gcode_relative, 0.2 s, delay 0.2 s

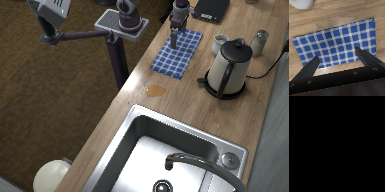R 378 -13 1003, 0 0 -100, 0 -100 0, 110. Camera 645 -819 1807, -28 46 -84, 89 44 -5

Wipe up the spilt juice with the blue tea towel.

G4 P0
